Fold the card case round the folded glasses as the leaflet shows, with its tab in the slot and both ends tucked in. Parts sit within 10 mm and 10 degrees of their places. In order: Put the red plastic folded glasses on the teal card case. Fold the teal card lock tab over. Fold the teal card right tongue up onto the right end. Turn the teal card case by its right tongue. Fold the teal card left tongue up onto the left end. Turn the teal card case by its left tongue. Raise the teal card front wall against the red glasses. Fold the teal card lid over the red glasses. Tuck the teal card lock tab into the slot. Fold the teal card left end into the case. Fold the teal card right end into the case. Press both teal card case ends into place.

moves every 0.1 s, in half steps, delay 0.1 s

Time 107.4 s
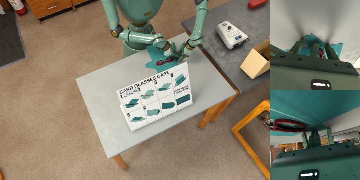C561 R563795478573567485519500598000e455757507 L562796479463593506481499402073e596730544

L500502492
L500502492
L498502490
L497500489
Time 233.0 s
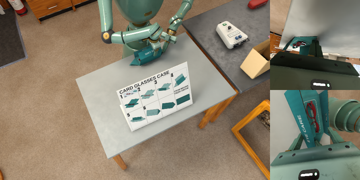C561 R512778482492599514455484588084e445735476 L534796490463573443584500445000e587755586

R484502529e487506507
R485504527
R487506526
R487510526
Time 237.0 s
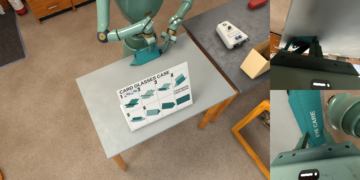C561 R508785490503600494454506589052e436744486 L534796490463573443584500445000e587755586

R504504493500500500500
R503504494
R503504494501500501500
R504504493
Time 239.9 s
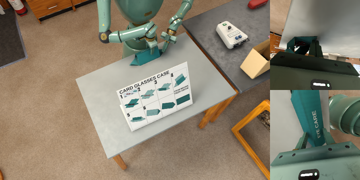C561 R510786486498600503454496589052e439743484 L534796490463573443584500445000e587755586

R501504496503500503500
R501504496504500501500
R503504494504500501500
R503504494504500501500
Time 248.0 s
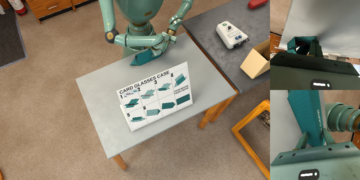C561 R512787483481592535458460582052e451736477 L534796490463573443584500445000e587755586

R500504497
hold
hold
hold
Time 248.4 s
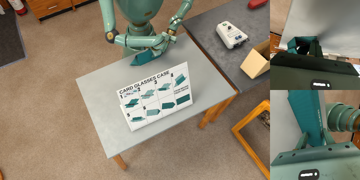C561 R512788483481592535458460582052e451736477 L534796490463573443584500445000e587755586

hold
hold
R500502500499498499500
R500502500497498497500e497508509
R500502500497500497500
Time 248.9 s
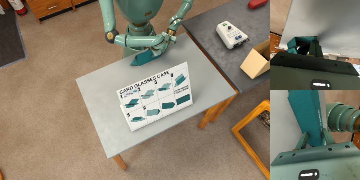C561 R512788483482592534458461582052e451737478 L534796490463573443584500445000e587755586

R500502500494500497500
R500502500494500497500
R500502500494500497500
R500502500494500497500
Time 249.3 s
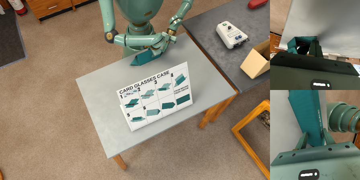C561 R512788483484594530457466583052e449738479 L534796490463573443584500445000e587755586

R500504500494500497500
R500504500494500497500
R500504500494500497500
R500502500496500496500
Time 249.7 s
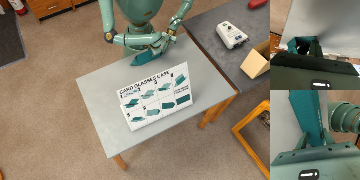C561 R511789484485595527456469585052e448739480 L534796490463573443584500445000e587755586

R500502500496500496500
R500502500494500497500
R500504500494500497500
R500504500494500497500
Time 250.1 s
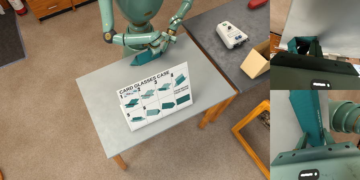C561 R511789484488596523456474586052e447740481 L534796490463573443584500445000e587755586

R500504500494500497500
hold
R501502499499500499500
R501502499499500499500
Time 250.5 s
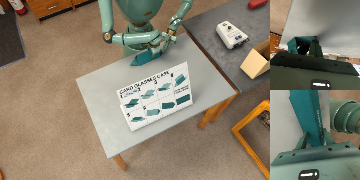C561 R511789484489597521455476586052e446740481 L534796490463573443584500445000e587755586

hold
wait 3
R501504499500500500500
R500504497
hold
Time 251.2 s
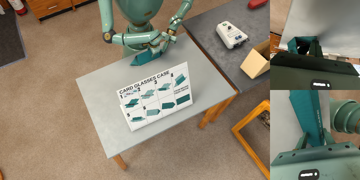C561 R512789484489597521455476586052e446741481 L534796490463573443584500445000e587755586

R501506496500500500500
hold
R503506494500500500500
hold
R500506494
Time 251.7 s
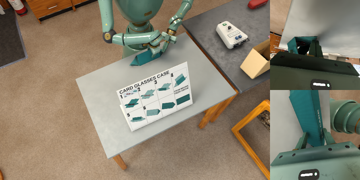C561 R512790483489597522455475586053e447740481 L534796490463573443584500445000e587755586

hold
R501506496499500501500
hold
hold
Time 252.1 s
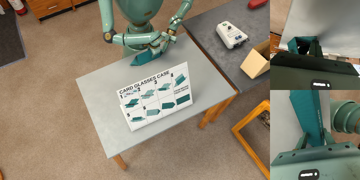C561 R512790483488597523455474586053e447740481 L534796490463573443584500445000e587755586

hold
hold
R501506496
hold
hold
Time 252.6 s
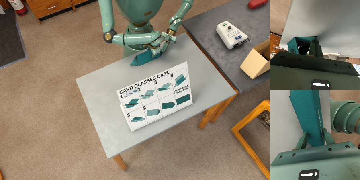C561 R512790483488597523455474586053e447740481 L534796490463573443584500445000e587755586

R503506494
hold
R503504494499500499500
hold
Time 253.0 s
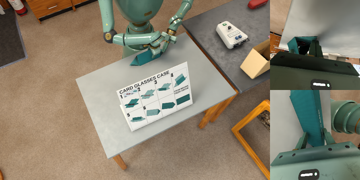C561 R512790483488597523455474586053e447740481 L534796490463573443584500445000e587755586

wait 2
R501502496
hold
R501500499
hold
R500498500
R500496500
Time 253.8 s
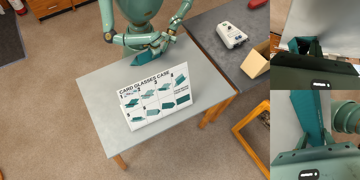C561 R512790483488597522455475586052e447740481 L534796490463573443584500445000e587755586

hold
R500496500
hold
R499496501
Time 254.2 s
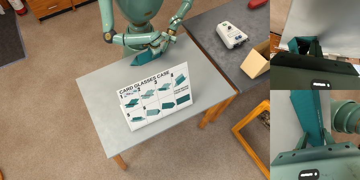C561 R512789483488597522455475586052e447740481 L534796490463573443584500445000e587755586

R499496501
R500496500499500499500
R500496500
R500496500
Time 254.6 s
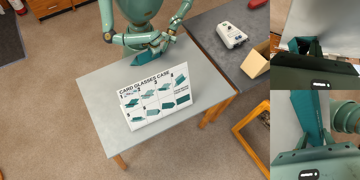C561 R512788483489597521455476586052e446740481 L534796490463573443584500445000e587755586

hold
hold
hold
R494498497
R489498495
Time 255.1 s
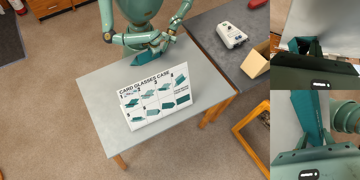C561 R512788483489597521455476586052e446739480 L534796490463573443584500445000e587755586

R480498489e483502500
R473498485
R467498482
R467500482
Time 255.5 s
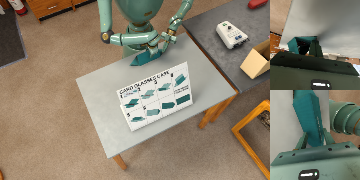C561 R507787481489597521455476586052e440739480 L534796490463573443584500445000e587755586

R471502484
R477502486
R484502491
R491504495
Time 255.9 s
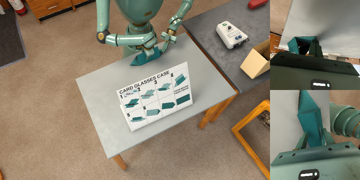C561 R501788477489597521455476586052e436738480 L534796490463573443584500445000e587755586

R497502497
hold
hold
hold
R500500500500500500497
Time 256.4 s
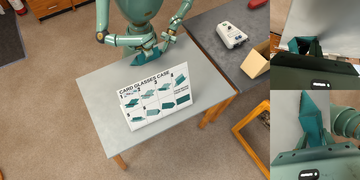C561 R500788477489597521455476586052e435738480 L534796490463573443584500445000e587755586

R500500500500500500496
hold
R500500500500500500497
hold
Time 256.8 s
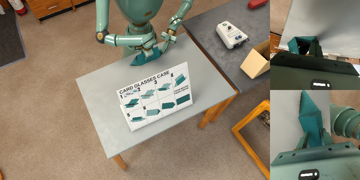C561 R500788477489597521455476586045e435738480 L534796490463573443584500445000e587755586

R500500500500500500497
hold
R501500499500500500497
hold
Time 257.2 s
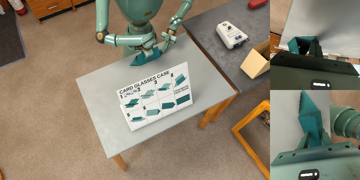C561 R500788477489597521455476586041e435738480 L534796490463573443584500445000e587755586

hold
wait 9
R500504500
R500506500
R500508500
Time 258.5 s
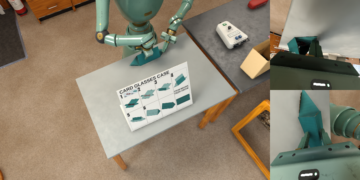C561 R500788477489597521455476586041e435738480 L534796490463573443584500446000e587755586

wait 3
L501512501
L501508501
L500504500504500496500
L500500500507500490500
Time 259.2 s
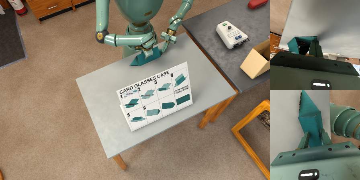C561 R500788477489597521455476586041e435738480 L534795490464574443584500446000e586755586

L500498500509500484500
L500496500509502481500
L499496499511502480500
L499496499511500480500
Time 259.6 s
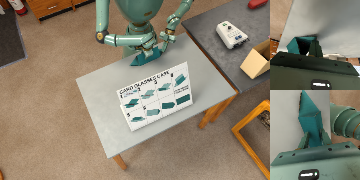C561 R500788477489597521455476586041e435738480 L534794490474582449583493445000e583756581

R500506500 L499498499511500480500
L499498499511502480500
L499498499511502480500
L497498497511500480500
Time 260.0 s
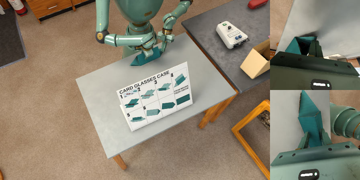C561 R500788477489597521455476586041e435738480 L533793490488589456581483444000e579757575

L497500497509500481500
L497500497511502483500
L497500497512502481500
L496500496511500480500
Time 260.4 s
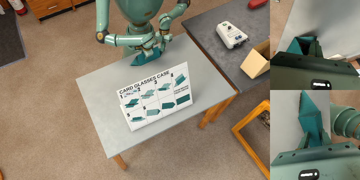C561 R500788477489597521455476586041e435738480 L533791489501593463578476443000e572757569

L494500497511500480500
L496500499512500481500
L494500497511500483500
L494500497509502481500
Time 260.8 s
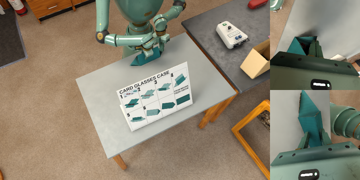C561 R500788477489597521455476586041e436738480 L532790489513594469575470441000e564757564

L496500499508502486500
L499502499505500491500
hold
L500504500
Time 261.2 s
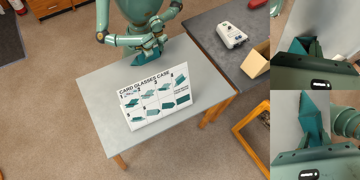C561 R500788477489597521455476586041e435738480 L531790489521594472573466440000e559757562

hold
hold
L500504500500500503500
L500504500499500507500
L501506501496500513500
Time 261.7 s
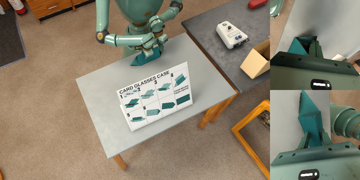C561 R500788477489597521455476586041e435738480 L531790489519594472573467440000e561757562

L503508503493500516500
L503508503492500517500
L503506503493500519500
L503506503493500519500
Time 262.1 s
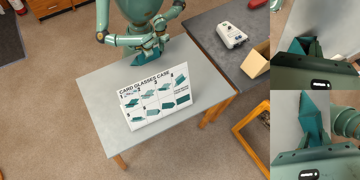C561 R500788477489597521455476586041e435738480 L532791489508594466576472442000e568757566

L501506501493500516500
L501506501495500511500
L501504501499500507522
hold
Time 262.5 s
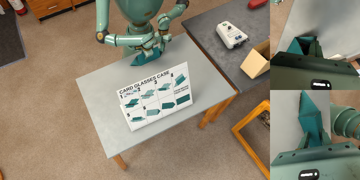C561 R500788477489597521455476586041e435738480 L533792490498592461579477443006e573757570

hold
L500500500500500500500
L500498500
L501496501
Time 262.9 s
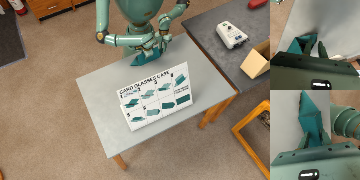C561 R500788477489597521455476586041e435738480 L533792490498592461579478443022e573757570

L503494506
L506490511499504501500
L507484515496508502500
L512482519493514502500
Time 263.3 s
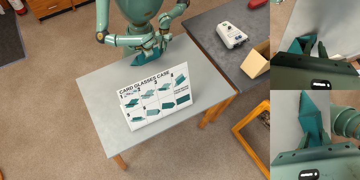C561 R500788477489597521455476586041e435738480 L534790491496592460578478442022e575757572

L512484522492520500500
L513488518489522500500
L513494512487524502500
L514500508487526502500
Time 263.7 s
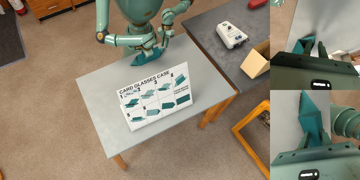C561 R500788477489597521455476586041e435738480 L536787495490588454569473433022e585755578

L513504507487528502500
L511506505486528500500
L513504504484526502500
L513504504486526503500
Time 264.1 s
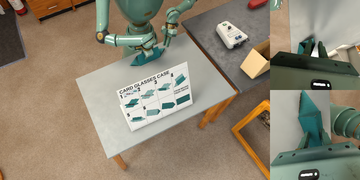C561 R500788477489597521455476586041e435738480 L539788497479583449554466423022e594750584

L513504507487528502500
L512504508487528502500
L511504505486528503500
L510506504486528503500
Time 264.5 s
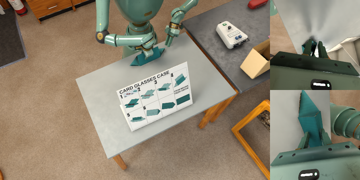C561 R500788477489597521455476586041e435738480 L542789498467578446538459417022e603745587

L506508503487526502500
L503508497486526500500
L498508493486528500500
L496510493487528502500
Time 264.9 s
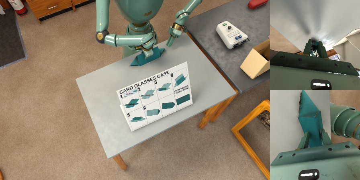C561 R500788477489597521455476586041e435738480 L543791498455572446521450416022e608740587

L496510493487526502500
L497506494490520502500
L498504496493514502500
hold
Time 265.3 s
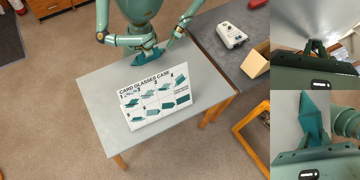C561 R500788477489597521455476586041e435738480 L542792497445566449507443418022e610737583

hold
hold
L499500499500498494500
L497502497501494490500
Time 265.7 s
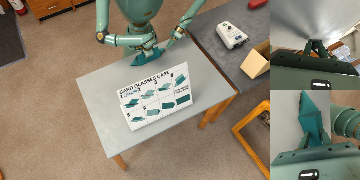C561 R500788477489597521455476586041e435738480 L542793497445566449506443418022e610737583

L494504497501488484500
L496504496501486482500
L494502494501488482500
L494500494500490486500
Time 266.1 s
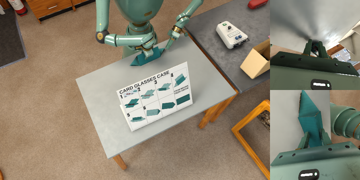C561 R500788477489597521455476586041e435738480 L541793496457572446506442418022e605742584

L491500495
L489498495500496497500
L489496495501498499500
L489494495
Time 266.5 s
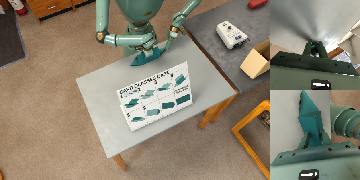C561 R500788477489597521455476586041e435738480 L539793495463575444506442419022e602745583

L489492495500502503500
L489492495499506507500
L487492493499508513500
L486490492499510516500
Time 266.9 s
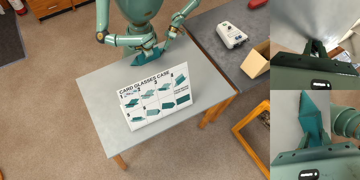C561 R500788477489597521455476586041e435738480 L536791493457572446506442419023e602744581

L486490492499512516500
L486490492499512516500
L487490493499508513500
L489492495499504507500
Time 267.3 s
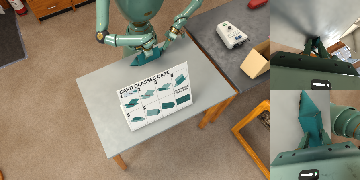C561 R500788477489597521455476586041e435738480 L533789492446567449506442419022e605741578

L490494496
L493496496
hold
hold
